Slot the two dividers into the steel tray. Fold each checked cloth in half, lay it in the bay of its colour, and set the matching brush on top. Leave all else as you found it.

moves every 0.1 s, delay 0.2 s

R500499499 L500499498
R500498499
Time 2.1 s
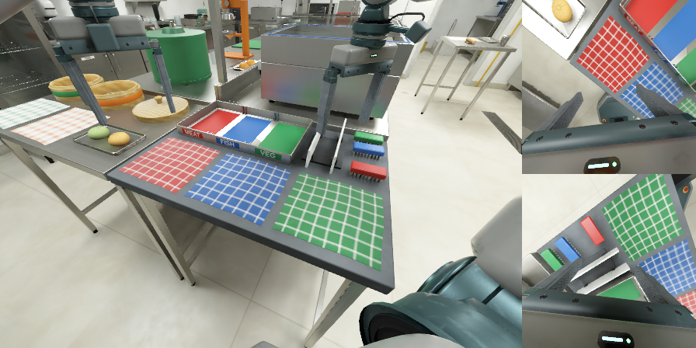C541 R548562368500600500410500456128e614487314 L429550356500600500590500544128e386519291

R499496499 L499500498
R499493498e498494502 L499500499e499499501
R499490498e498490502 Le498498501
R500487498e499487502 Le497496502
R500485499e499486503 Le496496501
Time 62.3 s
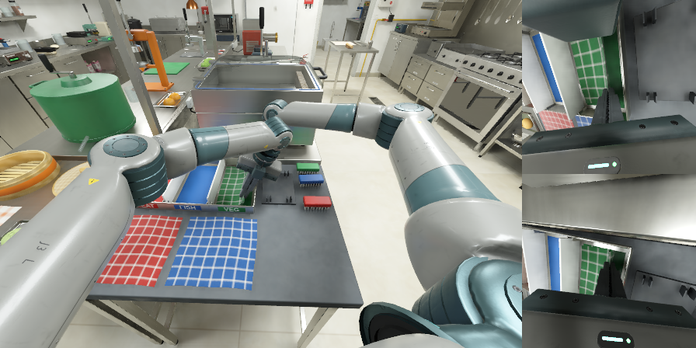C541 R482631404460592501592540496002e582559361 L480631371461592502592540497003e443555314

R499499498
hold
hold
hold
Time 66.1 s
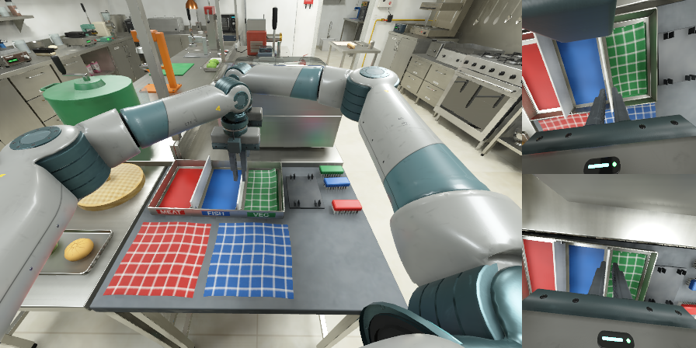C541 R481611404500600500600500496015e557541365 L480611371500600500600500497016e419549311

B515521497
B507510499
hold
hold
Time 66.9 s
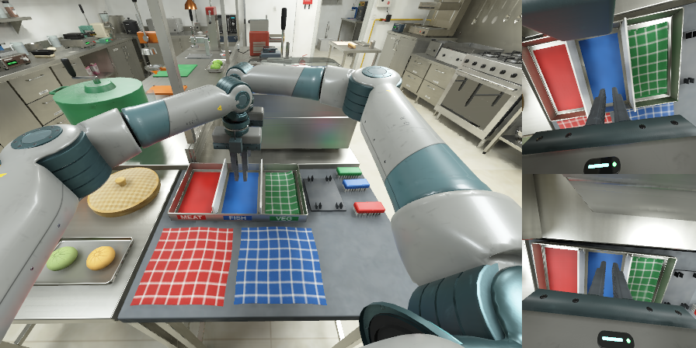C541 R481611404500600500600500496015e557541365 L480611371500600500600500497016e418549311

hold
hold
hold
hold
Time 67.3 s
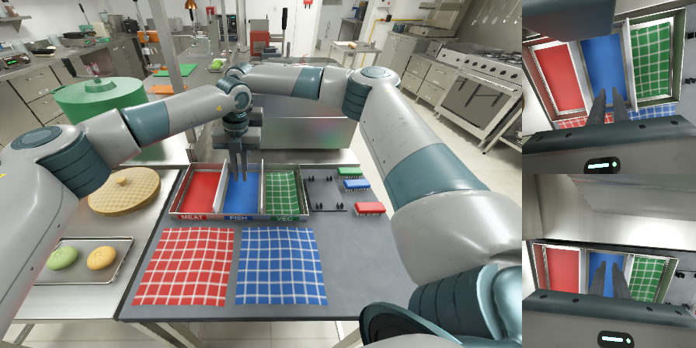C541 R481611404500600500600500496015e557541365 L480611371500600500600500497016e419549311

hold
R501499496 L500499496
R502499492500499500504 L502499492500500500504
R505499485 L505499485500499500500
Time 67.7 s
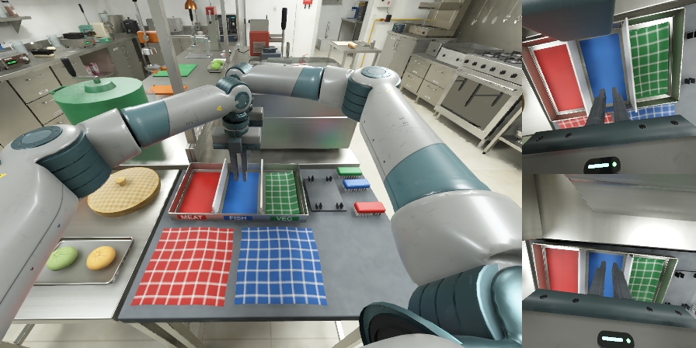C541 R481611404500600500600500496015e557541365 L480611371500600500600500497016e419549311

R507499479500499500506 L507499479500499500506
R509498472 L509499472
R511498467500499500506 L511500467500499500506
R513498461e522497496 L514500461
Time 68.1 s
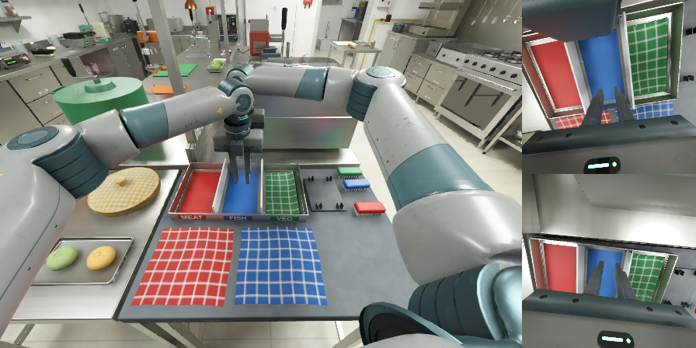C541 R483611400500600500600500497025e561541365 L482611367500600500600500497026e417549311

R515499457500499500506 L516501457500499500505
R517498452 L519500453
R517499449499499500506 L520500449499500500506
R519500446e524499494 L521499446499500500500
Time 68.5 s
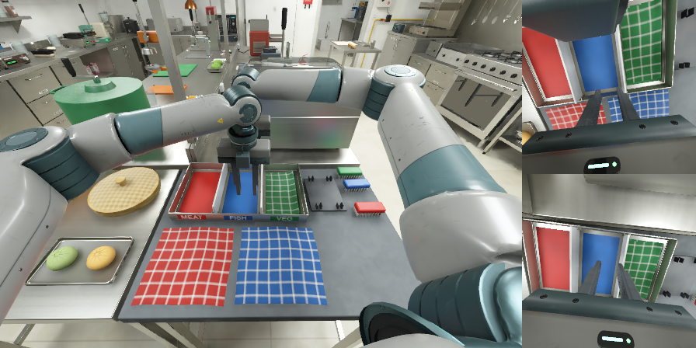C541 R487611387500600501600500498037e570539364 L487611354500600501600500498037e414549310

R520500444499499500503e523498493 L521500444499499500504
R521500442e522498493 L521500442
R521500441e520500493 L520501442
R520500442e517500494 L520500443
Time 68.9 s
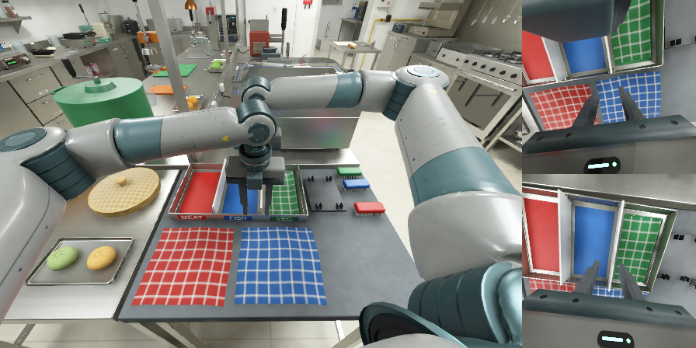C541 R494611369499600501600501499046e579539361 L495612336499600501600501499047e414549310

R520502443e513500494 L520502445
R518505445499499499500 L520504447
R517510449 L519509450
R514520459 L516519458
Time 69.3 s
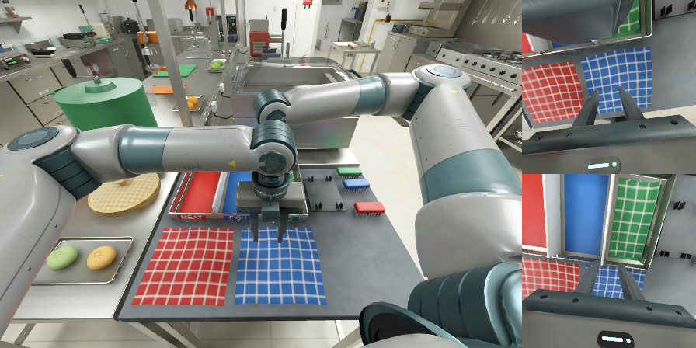C541 R502611349499600501600501499046e586538359 L502612316499600501600501500047e418549311

R511530470 L512529469
R507537482 L506535482499499499500
R503537491 L503536492
R500533496499500500500 L500532497
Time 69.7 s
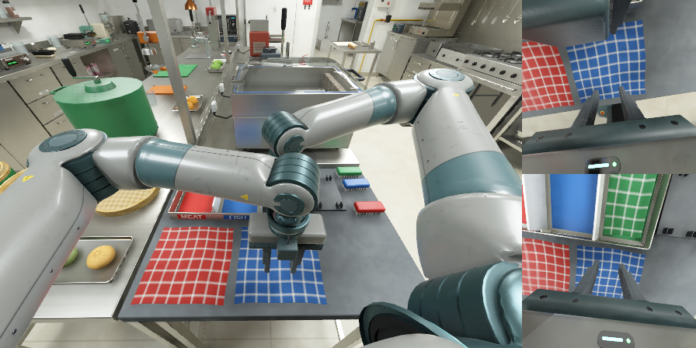C541 R508618334500600501600500500046e588541359 L508618301499600501600501500047e425553313

R500526498 L499526498
R500518498e501510501 L499518499
R500512499 L499512499
R499508499 L499508499
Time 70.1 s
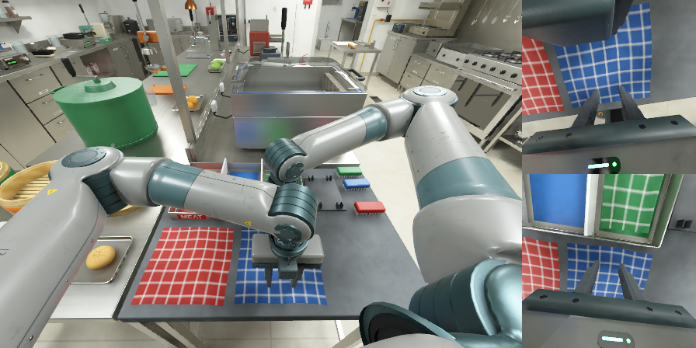C541 R509630332500600500600500500046e587549360 L509630299500600500600500500047e426561313

R499507499 L499507499
R499505499 L500505499
R500503499 L500504499
hold
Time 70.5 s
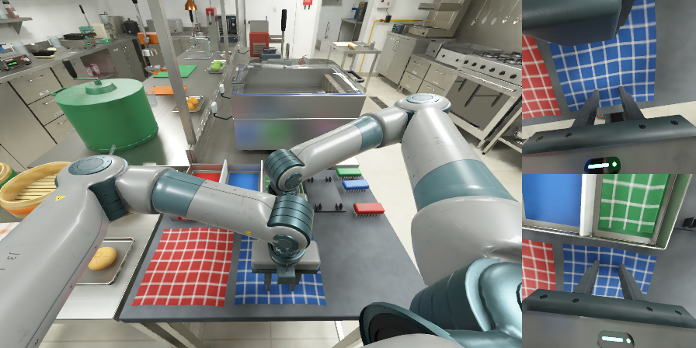C541 R509636332500600500600500500046e587553360 L509636299500600500600500500047e426564313

hold
R500501499500500500490 L500501499500500500490
R500501499500500500490
hold
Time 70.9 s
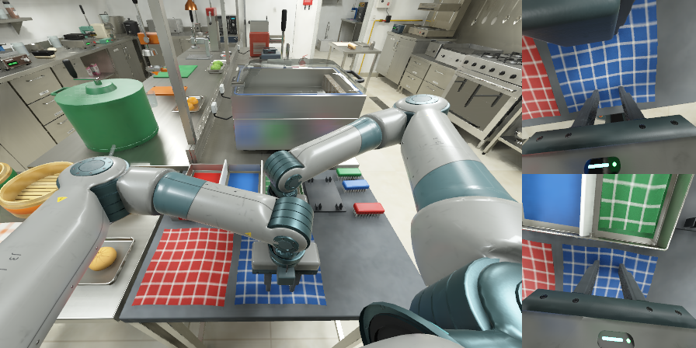C541 R509637332500600500600500500046e587553360 L509637300500600500600500500047e426565313

hold
R499501499500500500492 L500501499500500500492
hold
hold
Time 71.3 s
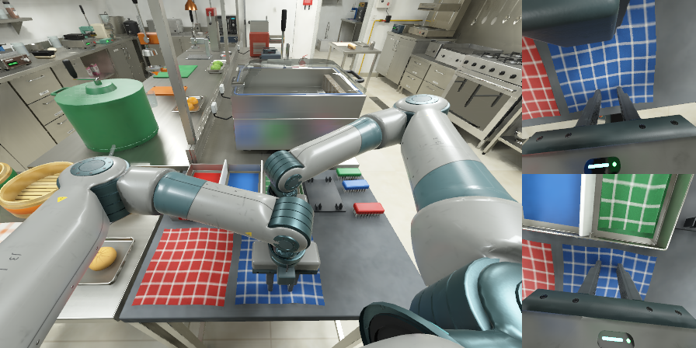C541 R509637332500600500600500500037e587553361 L509637300500600500600500501038e426565313

hold
R499501499500500500492 L499501499500500500493
hold
R500501499500500500492 L499501499500500500490
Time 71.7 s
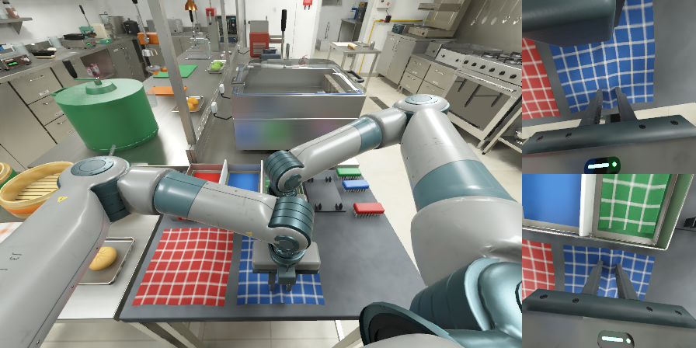C541 R509637332500600500600500500030e587553361 L509637300500600500600500501030e426565313

L499501499500500500490
R500501499500500500493 L499501499500500500495
hold
R500501499500500500497 L500501499500501500495
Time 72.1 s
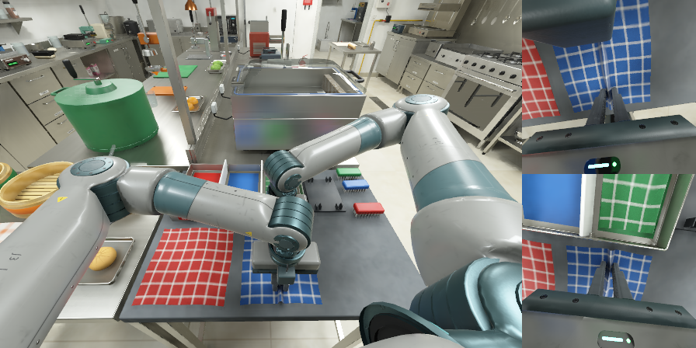C541 R509637332500600500600500500016e587553361 L509637300500600500600500501015e426565313

hold
L500501499501500500504
hold
L499501499500500500495
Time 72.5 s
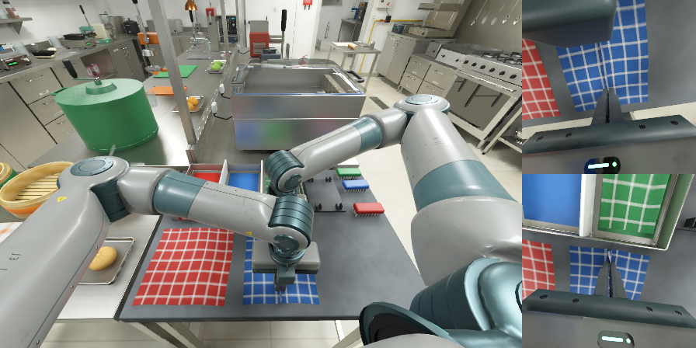C541 R509637332500600500600500500004e587553361 L509637300500600500600500500003e426565313

hold
hold
R499501498500500500495
hold
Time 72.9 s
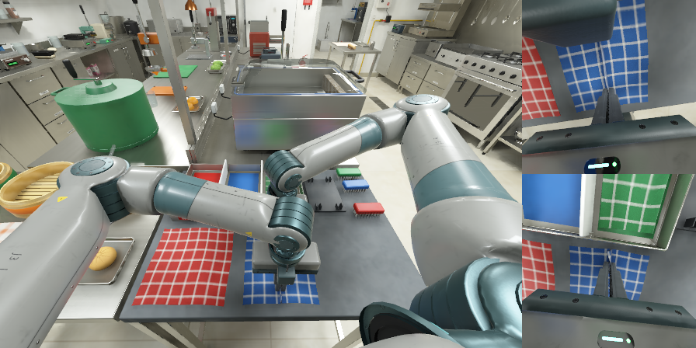C541 R509637332500600500600500500004e587553361 L509637300500600500600500500003e426565313

hold
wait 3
R500499499 L499499499
R500495499 L500496499
R500490499 L500490499
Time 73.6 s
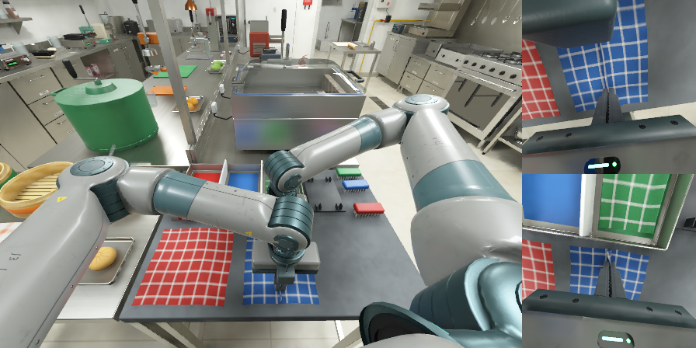C541 R509637332500600500600500500002e587553361 L509637300500600500600500500002e426565313

R500483499 L500483498
R499478499 L499478498
R499474498 L499474499
R499472499 L498471499
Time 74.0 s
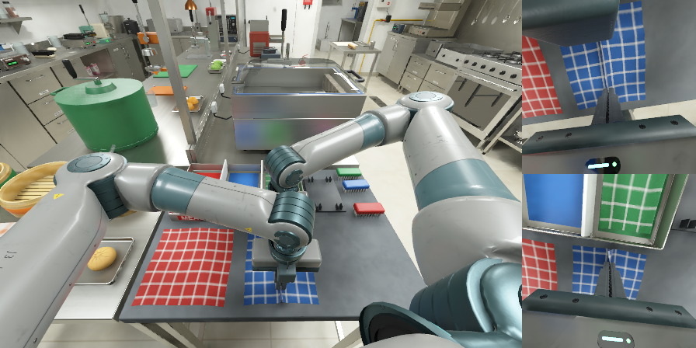C541 R509633332500600500600500500002e588552360 L509633299500600500600500500002e426563313

R499470499 L499469499
R500468499 L499468499
R500467498 L500467499
R500466498 L500466499
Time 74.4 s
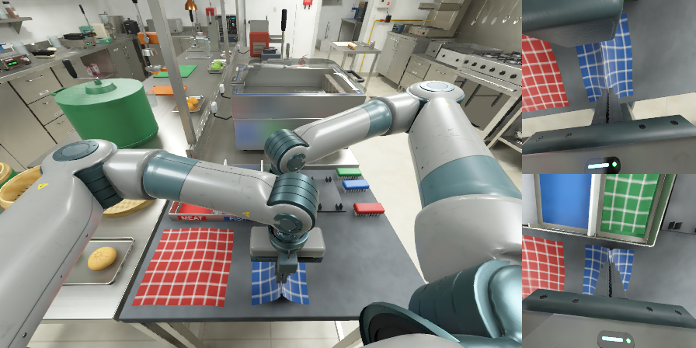C541 R509623332500600500600500500002e588546359 L509622300500600500600500500002e426556313

R499467498e501479496 L499467498
R499468498e501479496 L499469499
R500471497 L499472499
R500474497 L499476499
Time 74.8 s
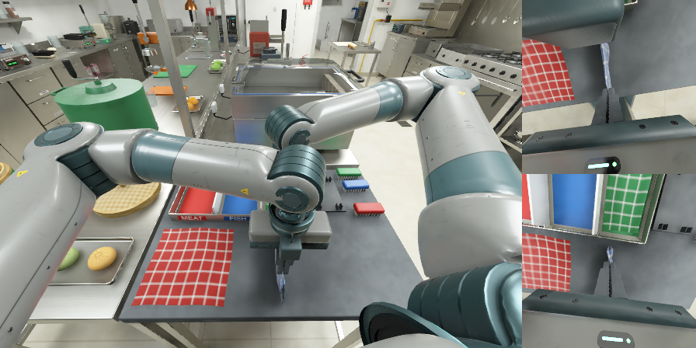C541 R509611332500600500600500500002e589539358 L509610300500600500600500500002e426548313

R500479498 L499481499
R500484499 L499486499
R499489500 L499490499
hold
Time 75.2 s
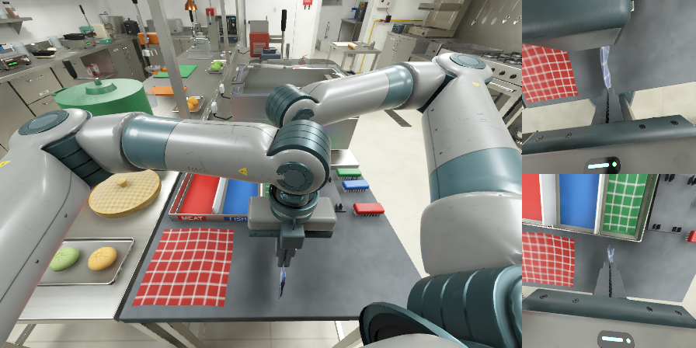C541 R509602332500600500600500500002e590533357 L509603300500600500600500500002e426543312

hold
R500499498
hold
hold
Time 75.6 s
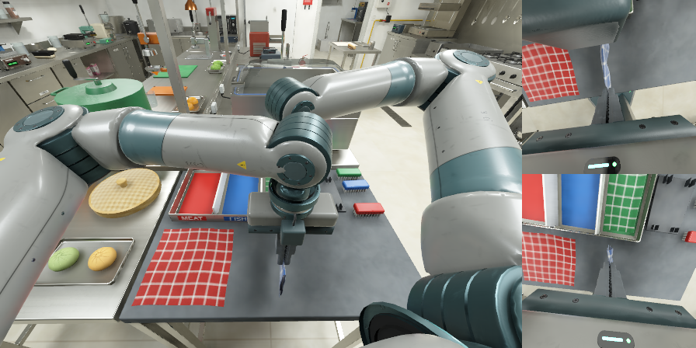C541 R509601332500600500600500500002e590532357 L509601300500600500600500500002e426542312

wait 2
R498498500 L499497499
R497496502 L498496501
R495493505 L496493503
R493490507 L493490506
R491488510 L490487509
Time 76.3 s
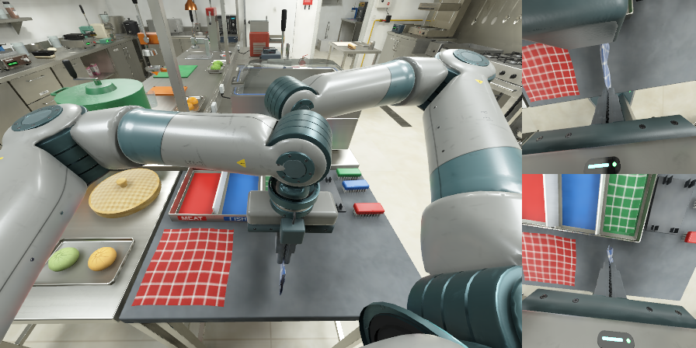C541 R509600333500600500600500500002e590532357 L508600300500600500600500500002e425541312

R489486513 L488486513
R486486518 L486486518
R484487522 L484487522e482487494
R482490525e487496504 L483490526e481481492
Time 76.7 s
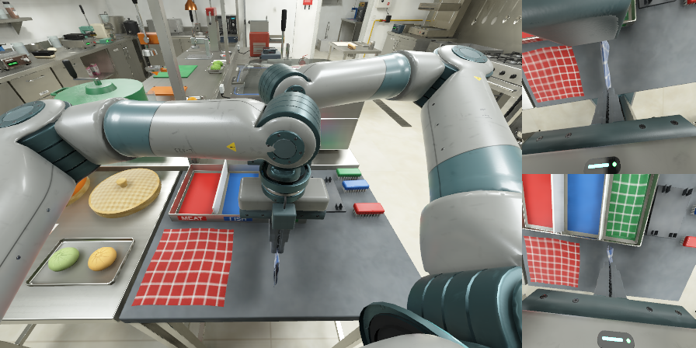C541 R505596337500600499600500500002e588530357 L505596305500600500600500500002e422540311

R481493528e486497504 L483493529e482485493
R481495531 L482495532501500500500
R481497534 L480498535
R480498537 L478499537
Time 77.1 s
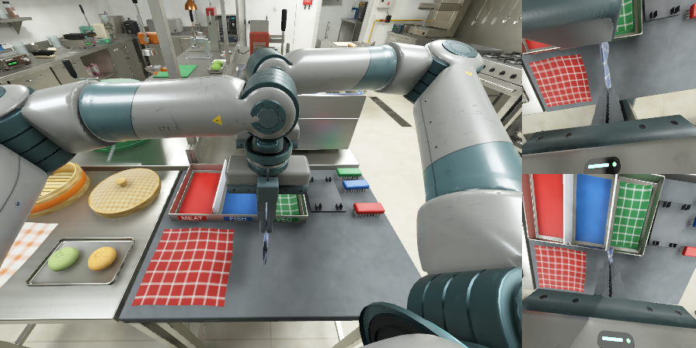C541 R499592347500600499600500500002e583528358 L499593314500600500600500500002e416534309

R479499538 L478500538
R478500538e478502507 L478500538
R477500539e476501506 L479500538
R477499540 L478500538
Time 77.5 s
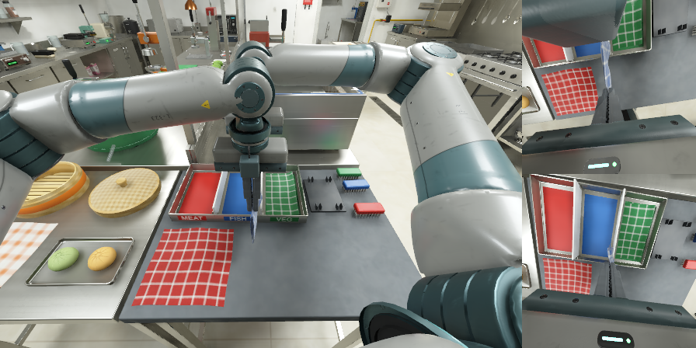C541 R491592362500600499600500500002e575530361 L490593330500600500600500500002e409536307

R477498541 L477499539
R478498541 L476499539
R478499539 L477499538
R478501537e469503505 L477502536
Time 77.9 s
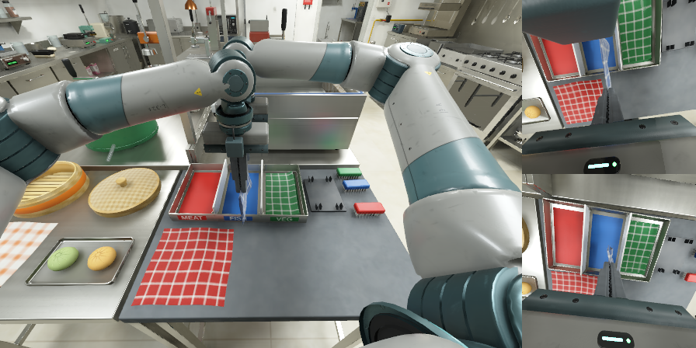C541 R483592375500600499600500500002e568530362 L483592342500600500600500500002e407537307

R477504535e468503504 L477504534
R477511530 L477510529
R478519524 L479516523
R480524516 L481522515
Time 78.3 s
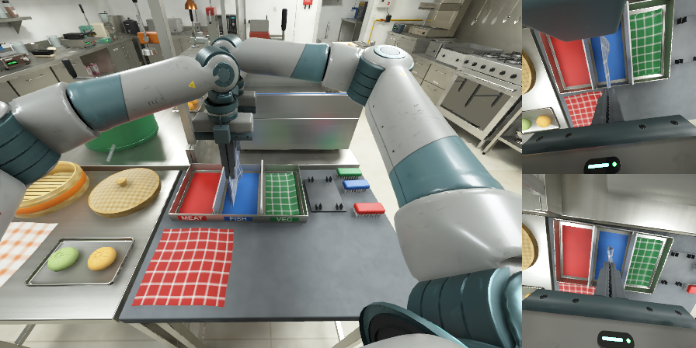C541 R475593389500600499600500500002e558531364 L475594356500600500600500500002e407538306

R482525510 L484525509
R486524504 L487525504
R489522502 L489523502
R492519500 L492520500
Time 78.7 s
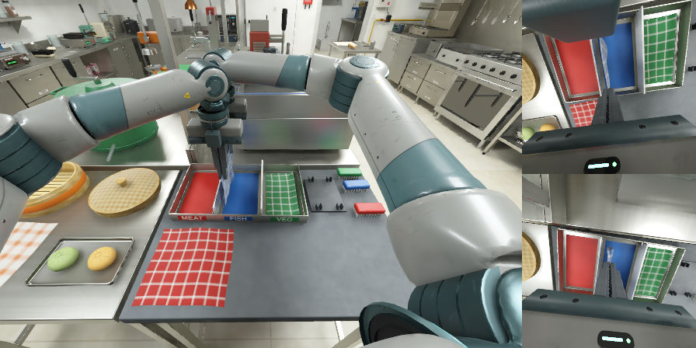C541 R468602394500600499600500500002e549536365 L468602362500600500600500500002e404543306

R494515499 L494516499
R496511498 L496512498
R497507498 L498507497
L499503497
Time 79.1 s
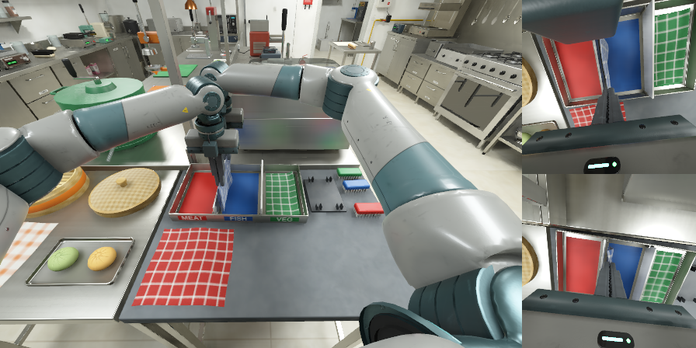C541 R466609395500600500600500500002e546540365 L465609362500600501600500500002e402548306

L499501498
hold
hold
hold
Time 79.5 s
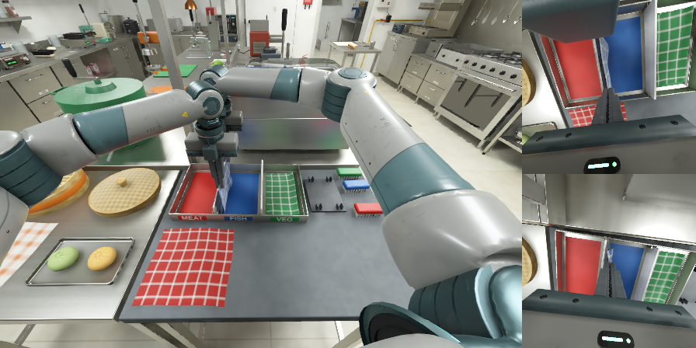C541 R465610395500600500600500500002e545541365 L465611362500600501600500500002e401549305

hold
hold
hold
hold
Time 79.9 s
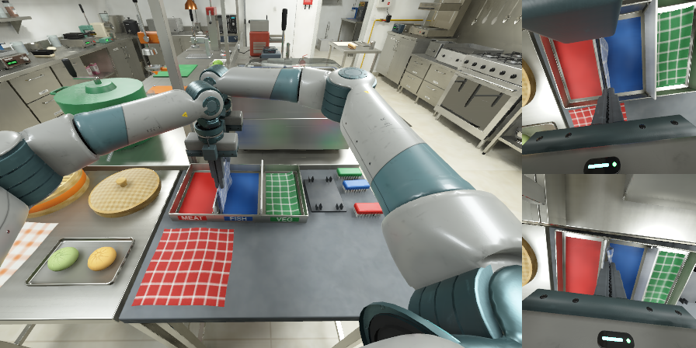C541 R465610395500600500600500500002e545541365 L465611362500600501600500500002e401549305

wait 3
R499501499501500501500e499500500 L499501498500500501500
R499504499501500503500e504502500 L500503499500500503500
R502506499500500504500 L502505499500500504500
R506507499500501504500 L505506498500500504500
R509507499500500504500 L509507498500500504500
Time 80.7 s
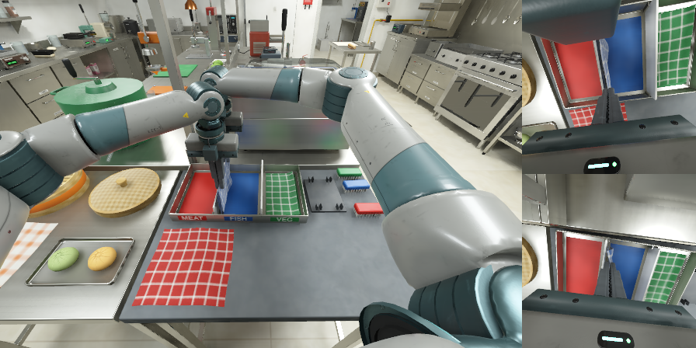C541 R465611395498600500600502500002e546541366 L465611362499600501600501500002e402549306

R511508499500500504500 L511509498500500504500
R513510499500500504500 L512510498500500504500
R515513498500500504500 L514511498500500504500
R515514497500500505500 L515513498500500504500
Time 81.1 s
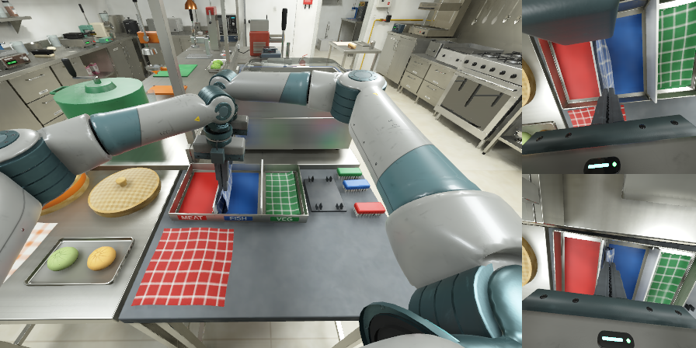C541 R467614395493600500600507500002e552543366 L467614362493600500600507500002e407549307

R516514497500500505500 L516514498500500504500
R515514497500500504500 L516515498501500504500
R515515498500500504500 L516515498501500504500
R514515498500500504500 L515515498501500504500
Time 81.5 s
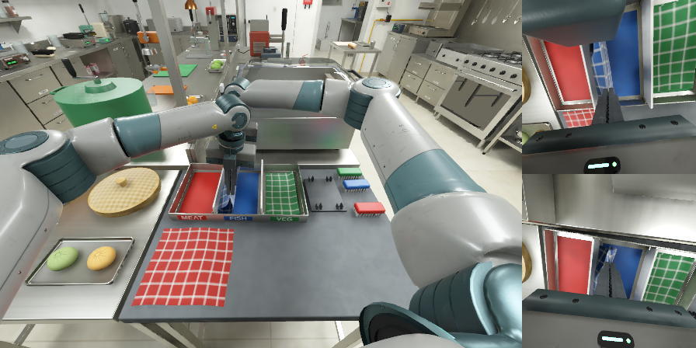C541 R473619395488599500599512500002e561547366 L473619362488599500599512500002e413551310

R514515497500500504500 L514516499500500504500
R515515498500500504500 L514515498500500504500
R515514498500500504500e520509496 L514515498500500504500
R513513498500500504500 L513514497501500505500
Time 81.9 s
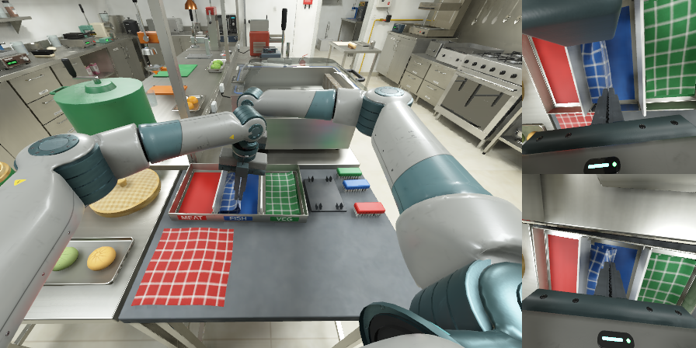C541 R478625395483599500599517500002e569551365 L478625362483599500599517500002e421553312

R510512499500500504500 L511512498501500504500
R508510499500500505500 L509510498501500504500
R507507499500500504500 L507507499500500504500
R505503499501500503500 L506504499
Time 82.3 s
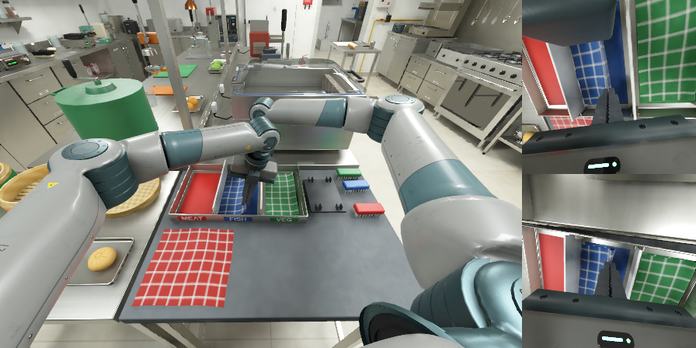C541 R483631395478598500598522500002e576555363 L483631362478597500597522500002e429556313

R504501499 L504502499
hold
hold
hold
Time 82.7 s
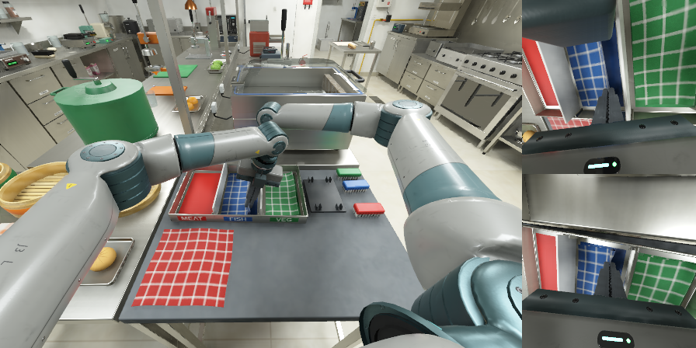C541 R485633395474597500597526500002e581557362 L486633362474597500597526500002e433557313

hold
hold
R500499499500500500515 L500499498500500500514
R499499499500500500509 L499499498500500500509
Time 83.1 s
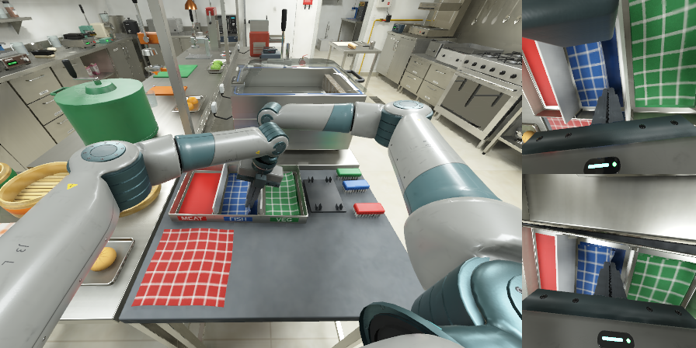C541 R486633395474597500597526500002e581557362 L486634362474597500597526500002e434557314

hold
L499499499
R501498498500500498500 L501498499500500498500
R503497498500500494500 L503497499500500494500
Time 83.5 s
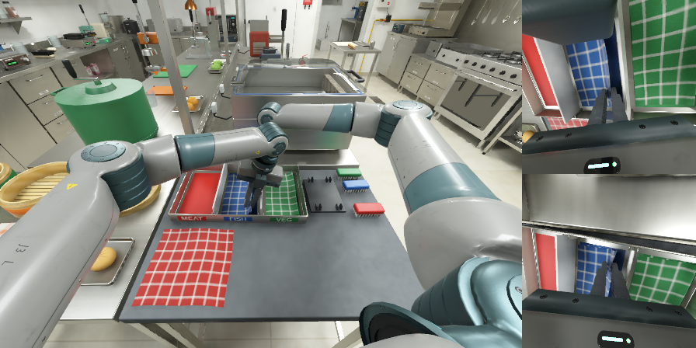C541 R485633395474597500597526500011e581557362 L486634362474597500597526500011e434557314

R504495498500500490500 L504495499500500490500
R505494498500500488500 L504493498500500488500
R505491499500500487500 L505491498500500488500
R506490499500500489500 L505489498500500489500
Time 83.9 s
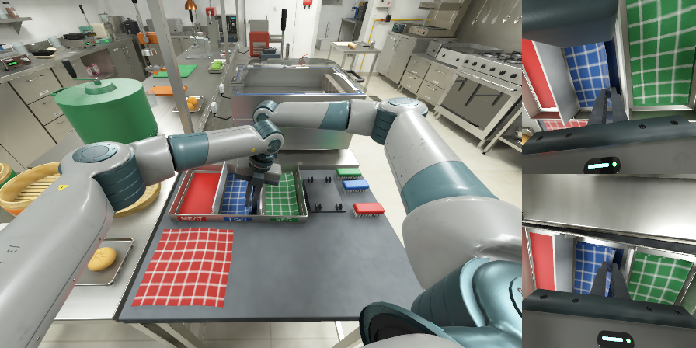C541 R486633395482598500598518500011e578556363 L487633362482598500598518500011e430558313

R505485499500500491500 L504485499500500491500
R504480499500500493500 L503480499500500492500
R501475499500500494500 L500475499500500494500
R499471499500500495500e486482502 L497471499500500496500
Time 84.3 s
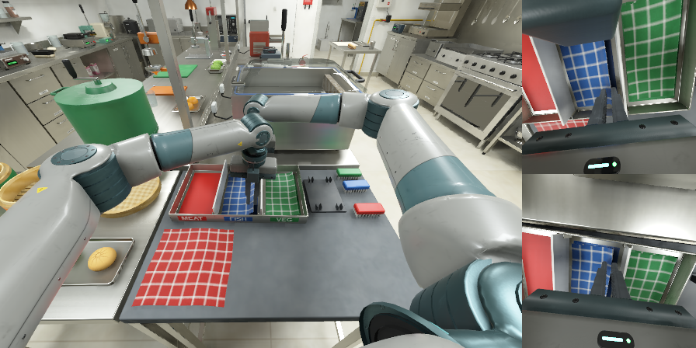C541 R489629395494600500600506500011e572552364 L489629362495600500600505500011e424558312

R497470498 L495470498500500497500
R496470497 L495470497
R494475495 L495475495
R493479493 L495480493
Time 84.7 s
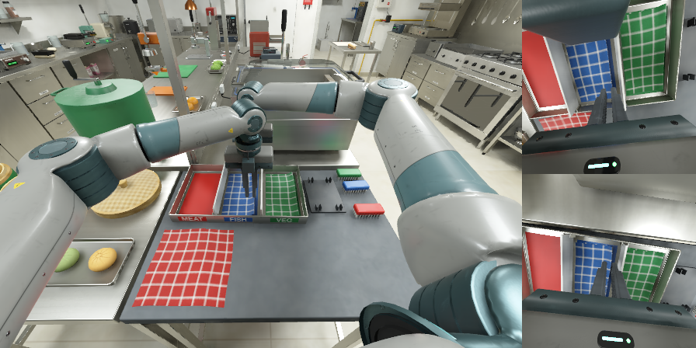C541 R489620395500600500600500500011e568546365 L488619362500600500600500500011e420555311

R494486493 L495486493
hold
hold
hold
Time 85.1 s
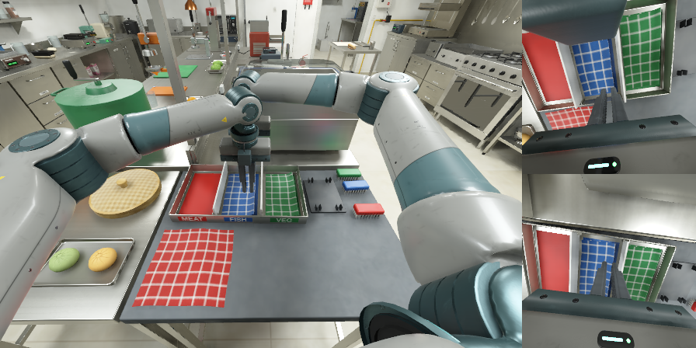C541 R486613393500600500600500500011e567543365 L486613361500600500600500500011e417550311

hold
R498499496 L498499495
R496498493500500500505 L496500492500500500504
R492498487 L493500487
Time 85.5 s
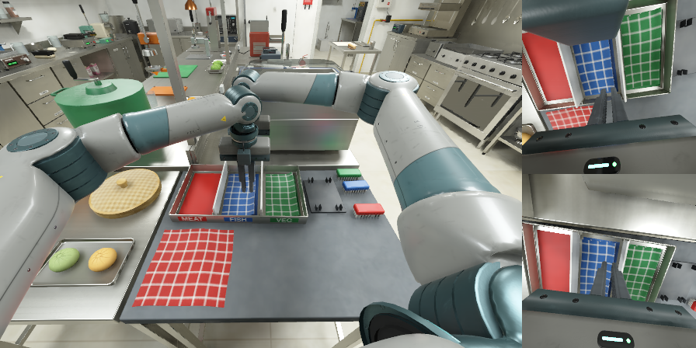C541 R486613393500600500600500500011e567543364 L486613360500600500600500500011e417550311

R488498482500500500510 L490500482500500500510
R485498476 L485499475
R482499471500500500507 L482499470500500500507
R478499466 L479499465
